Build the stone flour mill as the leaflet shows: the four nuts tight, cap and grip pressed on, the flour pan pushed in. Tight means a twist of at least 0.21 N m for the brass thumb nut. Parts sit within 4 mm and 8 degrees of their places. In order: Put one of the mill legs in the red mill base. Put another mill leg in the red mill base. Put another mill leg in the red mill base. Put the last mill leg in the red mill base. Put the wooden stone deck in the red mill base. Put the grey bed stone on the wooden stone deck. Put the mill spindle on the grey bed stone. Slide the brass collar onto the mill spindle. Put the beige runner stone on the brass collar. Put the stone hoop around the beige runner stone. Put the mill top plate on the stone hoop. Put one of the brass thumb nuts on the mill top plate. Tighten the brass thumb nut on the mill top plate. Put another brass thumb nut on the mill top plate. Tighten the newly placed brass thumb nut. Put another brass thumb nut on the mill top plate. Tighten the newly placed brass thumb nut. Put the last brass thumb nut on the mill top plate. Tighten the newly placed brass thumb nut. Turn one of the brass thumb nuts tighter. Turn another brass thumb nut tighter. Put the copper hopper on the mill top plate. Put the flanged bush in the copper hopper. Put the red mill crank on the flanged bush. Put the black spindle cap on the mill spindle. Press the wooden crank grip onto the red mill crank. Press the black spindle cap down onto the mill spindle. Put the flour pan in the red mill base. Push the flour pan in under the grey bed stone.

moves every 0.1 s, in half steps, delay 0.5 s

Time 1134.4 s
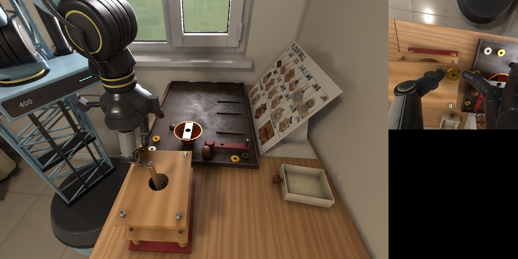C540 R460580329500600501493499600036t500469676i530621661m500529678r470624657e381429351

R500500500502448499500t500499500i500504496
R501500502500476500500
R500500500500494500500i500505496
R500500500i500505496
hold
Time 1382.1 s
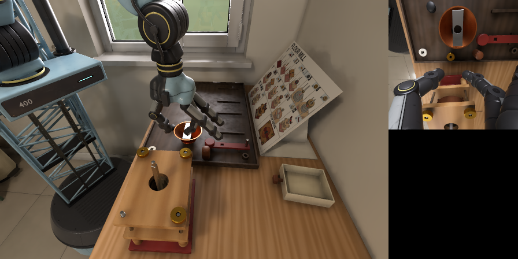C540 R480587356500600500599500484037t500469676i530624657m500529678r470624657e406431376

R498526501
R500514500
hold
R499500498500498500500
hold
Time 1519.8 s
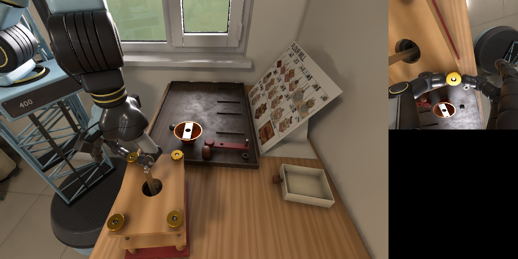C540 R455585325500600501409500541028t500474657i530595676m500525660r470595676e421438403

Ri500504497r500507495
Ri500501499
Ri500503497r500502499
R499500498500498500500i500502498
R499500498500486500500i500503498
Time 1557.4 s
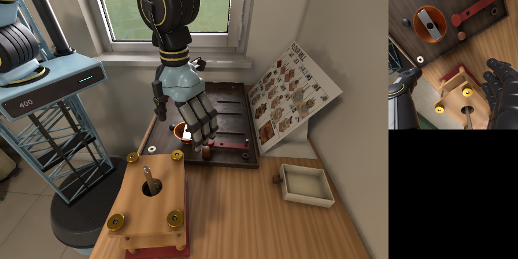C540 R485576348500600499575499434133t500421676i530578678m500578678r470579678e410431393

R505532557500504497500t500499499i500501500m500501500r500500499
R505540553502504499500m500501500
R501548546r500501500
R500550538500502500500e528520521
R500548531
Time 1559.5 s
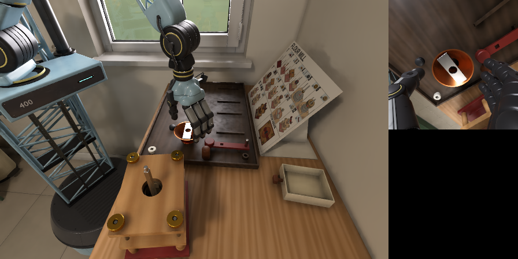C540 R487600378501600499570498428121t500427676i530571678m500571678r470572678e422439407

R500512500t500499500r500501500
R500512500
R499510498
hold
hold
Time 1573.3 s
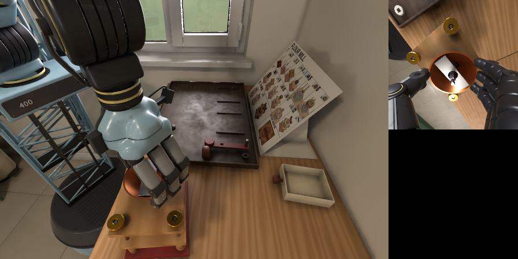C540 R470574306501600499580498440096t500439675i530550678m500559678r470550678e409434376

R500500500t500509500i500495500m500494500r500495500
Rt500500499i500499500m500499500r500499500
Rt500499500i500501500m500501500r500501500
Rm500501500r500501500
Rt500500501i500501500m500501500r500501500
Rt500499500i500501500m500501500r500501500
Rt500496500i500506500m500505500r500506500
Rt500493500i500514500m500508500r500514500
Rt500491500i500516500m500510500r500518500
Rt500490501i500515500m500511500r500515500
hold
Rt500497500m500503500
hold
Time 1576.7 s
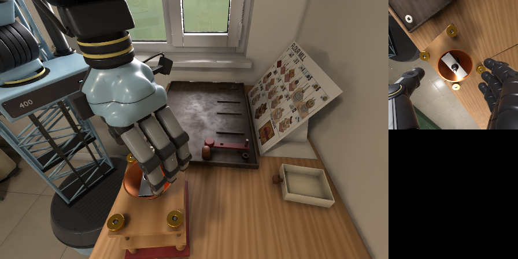C540 R469559309501600499575498434124t500426676i530572678m500573678r470572678e402429381

R497498513501508502500
hold
hold
R500500500
hold
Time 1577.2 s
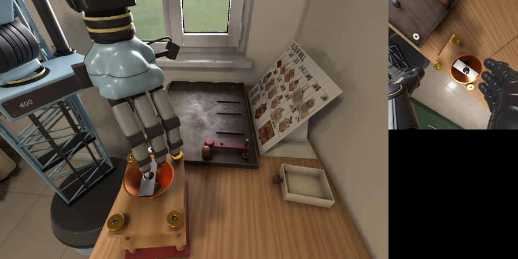C540 R468556319500600499558499418124t500426676i530572678m500573678r470572678e398425388

Rt500499500i500504500m500501500r500503500
Rt500494501i500516498m500505501r500516498
Rt500490502i500535490m500512501r500535490
Rt500486500i500538487m500515500r500538487
Rt500487499i500534483m500512499r500534483
Ri500521487r500521487
Rm500502500r500512491
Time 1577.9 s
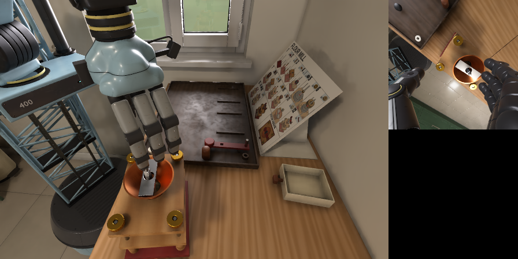C540 R467556320500600500556500417125t500425676i530574678m500573678r470574678e398425389

Ri500506495
hold
R498500504502502499500t500504500m500495500
R496502508502506499500t500508500m500492500r500502498
R494504518500512500500t500510500m500490500
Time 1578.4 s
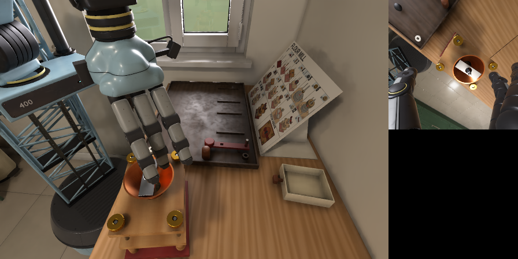C540 R468556320500600500556500417152t500409676i530621660m500590678r470621660e398425389

R491506530500520500500t500511500m500490500
R490508542500528500500t500510500m500490500
R488508549500534500500t500508500m500489500
R486506553500536500500t500506500m500489500
R483502558500536500500t500506500m500489500
R480502558500536500500t500506500m500489500
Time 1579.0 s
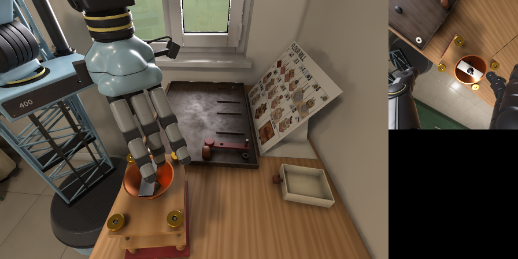C540 R467556322500600500552500415144t500415676i530623659m500582678r470622659e397425390

R481508556500536500500t500507500m500489500
R485512554501536502500t500508499m500489500
R488512551501536502500t500509499m500488500
R486514550500536500500t500509500m500488500e490496526
R487518547500538500500t500509500m500488500
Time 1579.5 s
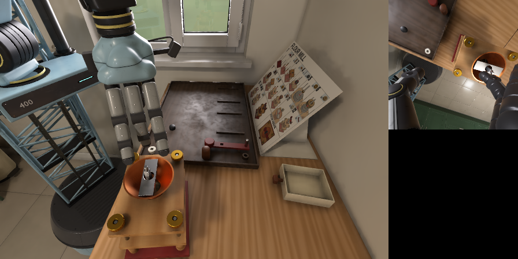C540 R464558334500600500525500403116t500426677i530623659m500566678r470622660e392422396

R488524543500538500500t500509500m500489500
R489528534500536500500t500509500m500488500
R488532530500536500500t500509500m500488500
R489538527500536500500t500509500m500488500
R492546525500536500500t500511500m500495500
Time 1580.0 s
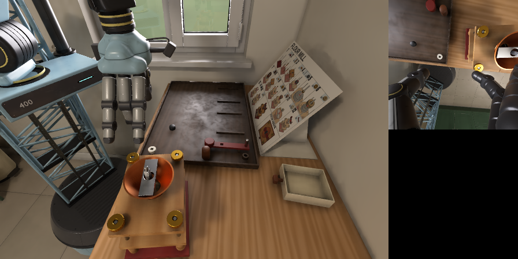C540 R460561348500600500492500400089t500437676i530623659m500549678r470622660e387419402

R494552521498536501500t500512500m500496500
R494554518498538501500t500512500
R493554516498538501500t500512500
R494556515500536500500t500508500
R499560514500532500500t500504499i500501499m500493498r500502498
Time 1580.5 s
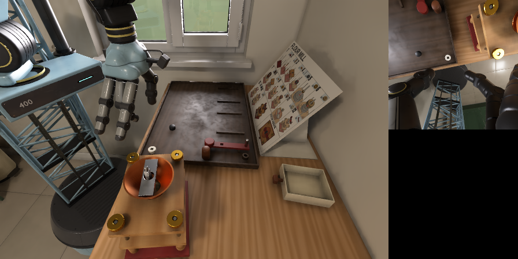C540 R457568357500600499460499408060t500449676i530623659m500532678r470622660e388420407

R499562511500528500500t500502500i500502498m500499500r500503497
R499562508499522498500t500504500
R498562507499516498500t500505499i500502498m500496499r500503498
R498562504t500510498i500499501m500487496r500499501
R500560503500502500500t500502500i500504496m500502500r500503497
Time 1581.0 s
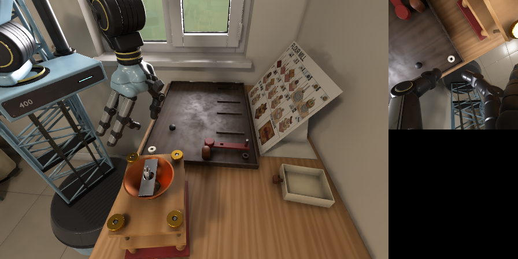C540 R455582362499600499432498427040t500465676i530623659m500528678r470622660e399425412

R497554500
R497542500i500504496
R497528500i500504496r500504496
R500514500i500503497
hold
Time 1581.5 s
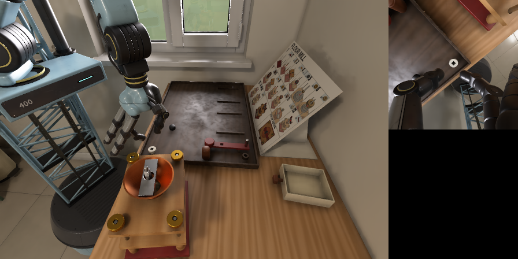C540 R455599364498600498420498440028t500470675i530621660m500522677r470622659e413433412

hold
Ri500503497
hold
R499500498
R500502497i500503497
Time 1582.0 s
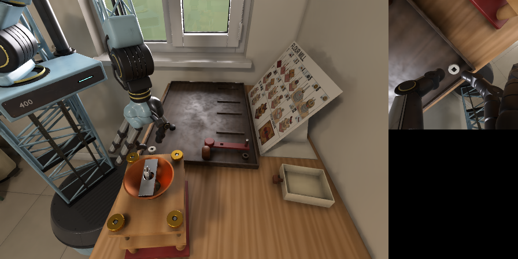C540 R455609364498600498420498440033t500471676i530621660m500527678r470622660e420438408

R500504497
R500506497i500503497
R500508500i500503497
R500508500i500503497
R500508500i500503497
R500508500
R500508500
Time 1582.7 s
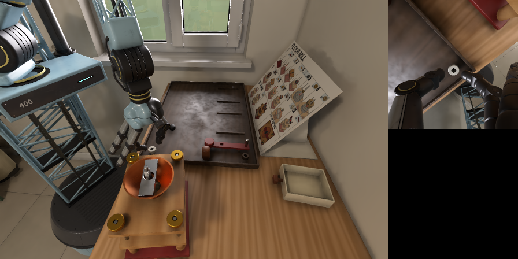C540 R455609363498600498420498440033t500471676i530619662m500527678r470622660e421438408

R499508498
R499508498i500506495
R497510500
R498510501
R498508501i500505496
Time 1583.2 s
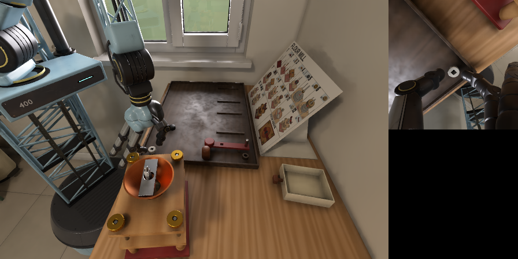C540 R455612364498600498420498440033t500471676i530616665m500527678r470622659e422439407

R499504498i500505496
R499502498i500505496
Ri500504496
hold
hold
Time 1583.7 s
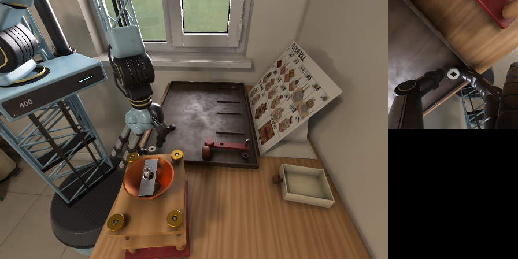C540 R455614363498600498420498440033t500471676i530618663m500527678r470622659e424441405

R500500500
hold
R500502500
R500504500
hold
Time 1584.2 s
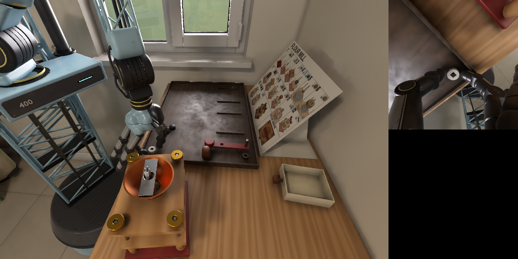C540 R455614363498600498420498440033t500471676i530624658m500527678r470622659e424441405

R500502500
R498502501
hold
R500500500
Rt500499500
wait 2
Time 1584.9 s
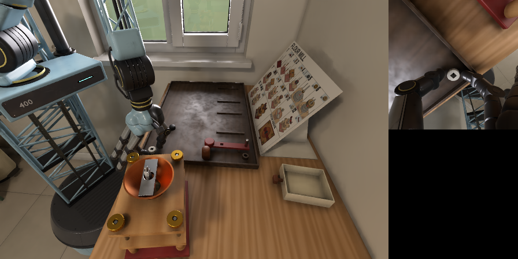C540 R455615363498600498420498440033t500471676i530624657m500527678r470622659e425441405

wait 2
Rt500502500m500498500r500503497
Rt500505500m500496500
hold
Rt500505500m500496500
Rt500505500m500496500
Rt500500501m500500501
Rt500502499i500498502m500496499r500502498
Rt500504498i500493506m500492497r500498501
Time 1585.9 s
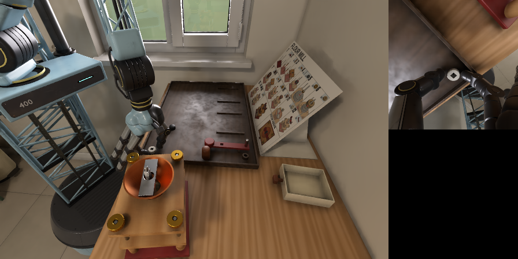C540 R455615363498600498420498440031t500471676i530624657m500526678r470621660e425441404

Rr500495504
Rt500505499i500492506m500492498r500495504
Ri500492506r500497502
Ri500492506r500498501
Ri500492505
Ri500492505r500502499
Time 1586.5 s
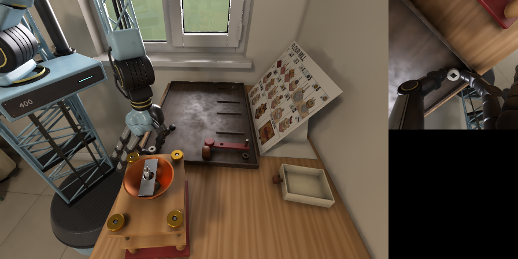C540 R455615363498600498420498440024t500475676i530623659m500523678r470619662e425441404

Ri500492505
Ri500492504r500504497
hold
hold
hold
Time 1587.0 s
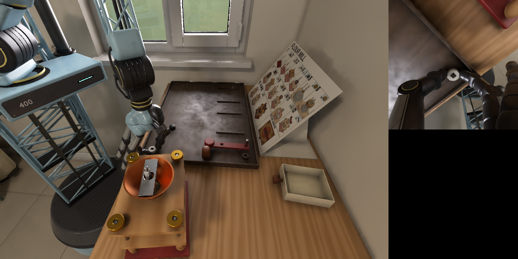C540 R455615363498600498420498440024t500476676i530610668m500523678r470607671e425441404

hold
R500496500
R500492500
R500484500
R499478498
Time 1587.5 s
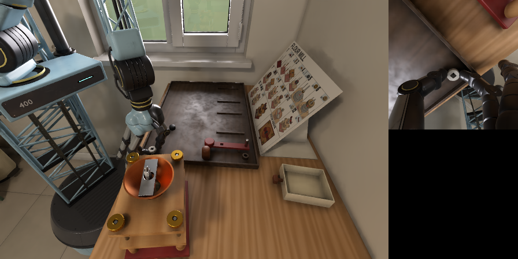C540 R455615363498600498420498440024t500476676i530600673m500523678r470606672e425441404

R497470500
R497468500
R500470500
R501476502
R501484502
R500490503
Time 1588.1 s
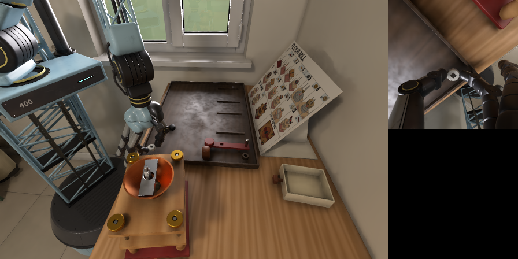C540 R455611363499600498420498440024t500476676i530600673m500523678r470606672e423440406

hold
hold
hold
R500492497
R500482497500502500500
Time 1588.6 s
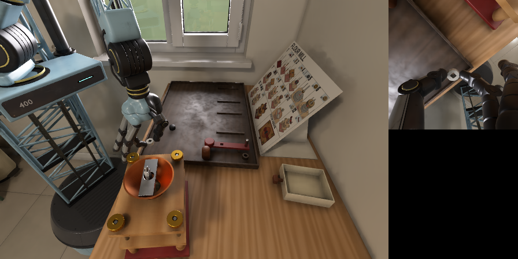C540 R454605364499600498420498440024t500476676i530600673m500523678r470606672e418436409

R497466497
R497450497
R499436496
R501428494
R502428490498502501500
R503428487
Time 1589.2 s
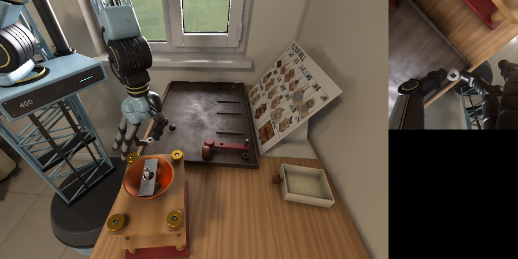C540 R455604364498600498420498440024t500476676i530600673m500523678r470606672e416435410

R503430482500502500500
R504430479
R504432471501502502500
R509432467
R513440456
